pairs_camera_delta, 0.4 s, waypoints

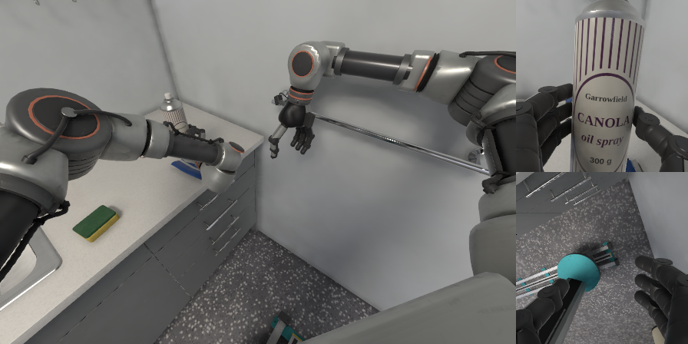R 86 -67 600, -11 76 64, 83 -29 48, 75, tips 0 -47 145, 23 45 147, 0 46 147, -23 46 147. L -260 -132 674, -64 -62 44, 76 -45 47, 59, tips 0 39 145, 23 -38 146, 0 -37 146, -23 -37 146. Base. Camera 683, 0 -71 -71

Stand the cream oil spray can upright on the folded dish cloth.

R: position x=+0 y=+0 z=-1 rotation rx=+0.0 ry=+0.0 rz=+0.1 grip=-1 thumb thumb_x=+0 thumb_y=+0 thumb_z=+0 index index_x=+0 index_y=+0 index_z=+0 middle middle_x=+0 middle_y=+0 middle_z=+0 ring ring_x=+0 ring_y=+0 ring_z=+0 | L: position x=+23 y=+16 z=+49 rotation rx=+2.8 ry=-0.1 rz=+1.7 grip=-15 thumb thumb_x=+0 thumb_y=-25 thumb_z=-6 index index_x=+0 index_y=+14 index_z=-2 middle middle_x=+0 middle_y=+14 middle_z=-2 ring ring_x=+0 ring_y=+14 ring_z=-2 | base forward=+0 left=+0 turn_left=+0.0
